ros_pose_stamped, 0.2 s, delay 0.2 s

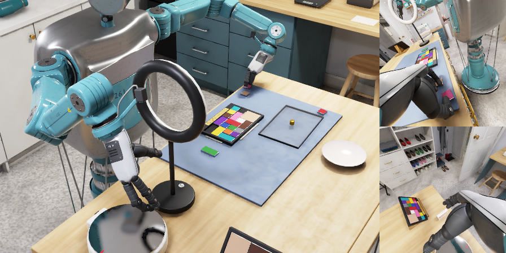R 631 -432 328, 25 61 -75, 50 -75 -44, 96, tips 15 -12 123, 21 106 124, 4 106 125. L 319 481 29, -27 -6 -96, -22 98 0, 20, tips 16 -23 107, 17 -72 108, 6 -44 74. Base. Camera 1172 -1025 1010, -50 66 -57, 80 60 -1
right_pose: {position: {x: 0.6314, y: -0.4322, z: 0.3282}, orientation: {x: -0.913, y: -0.209, z: -0.202, w: 0.286}}
right_gripper: {position: 0.0960}
right_thumb: {thumb_x: 0.0150, thumb_y: -0.0119, thumb_z: 0.1231}
right_index: {index_x: 0.0212, index_y: 0.1056, index_z: 0.1242}
right_middle: {middle_x: 0.0040, middle_y: 0.1062, middle_z: 0.1253}
left_pose: {position: {x: 0.3192, y: 0.4815, z: 0.0294}, orientation: {x: 0.109, y: -0.984, z: 0.017, w: 0.142}}
left_gripper: {position: 0.0199}
left_thumb: {thumb_x: 0.0164, thumb_y: -0.0228, thumb_z: 0.1067}
left_index: {index_x: 0.0166, index_y: -0.0715, index_z: 0.1082}
left_middle: {middle_x: 0.0060, middle_y: -0.0437, middle_z: 0.0740}
base: {forward: 0.0000, left: 0.0000, turn_left: 0.000}

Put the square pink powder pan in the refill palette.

right_pose: {position: {x: 0.6312, y: -0.4321, z: 0.3286}, orientation: {x: -0.913, y: -0.209, z: -0.202, w: 0.286}}
left_pose: {position: {x: 0.3175, y: 0.4829, z: 0.0141}, orientation: {x: 0.121, y: -0.983, z: 0.015, w: 0.138}}
left_gripper: {position: 0.0200}
left_thumb: {thumb_x: 0.0163, thumb_y: -0.0226, thumb_z: 0.1067}
left_index: {index_x: 0.0166, index_y: -0.0716, index_z: 0.1082}
left_middle: {middle_x: 0.0057, middle_y: -0.0437, middle_z: 0.0736}
base: {forward: -0.0001, left: 0.0000, turn_left: 0.000}
